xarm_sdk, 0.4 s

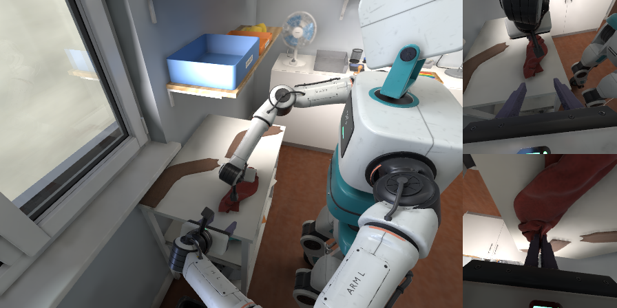R 448 -87 835, 3 -74 -67, 100 4 0, 6. L 438 200 874, -2 -76 -65, -100 2 1, 70. Base. Camera 254 578 1545, 27 -70 -66, -94 -34 -2
right.set_servo_cartesian([448.0, -87.4, 834.7, -179.8, 47.9, 92.6])
right.set_gripper_position(40)
left.set_servo_cartesian([438.3, 200.0, 873.8, 179.4, -49.8, -90.9])
left.set_gripper_position(465)
base.move(0.0, 0.0, 0.0)

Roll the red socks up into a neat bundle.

right.set_servo_cartesian([448.7, -78.5, 831.9, -180.0, 45.0, 92.5])
right.set_gripper_position(34)
left.set_servo_cartesian([438.1, 200.1, 873.9, 179.4, -49.8, -91.0])
